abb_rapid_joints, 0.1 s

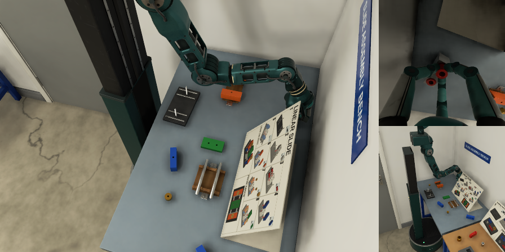R joints -16 15 86 -15 -64 -156, 525 97 64, 0 0 -100, -99 11 0, 12, tips 0 -14 151, 12 7 151, -13 8 152. Torso joints 844. Base. Camera 490 -681 1128, -25 48 -84, 92 38 -6
MoveAbsJ [-15.6,15.4,85.8,-15.4,-64.0,-155.7], vmax, fine, tool0;
g_MoveTo 11.8;
Set_thumb [0.0,-13.7,151.3];
Set_index [11.9,6.8,151.2];
Set_middle [-13.1,7.6,151.9];
Set_torso [843.8];
Set_base [0.0,0.0,0.0];

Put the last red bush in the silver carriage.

MoveAbsJ [-15.6,15.4,85.7,-15.4,-64.0,-155.7], vmax, fine, tool0;
g_MoveTo 0.0;
Set_thumb [-0.5,-4.2,146.3];
Set_index [-1.2,1.3,144.2];
Set_middle [1.4,-1.9,142.9];
Set_base [-0.1,0.0,0.0];
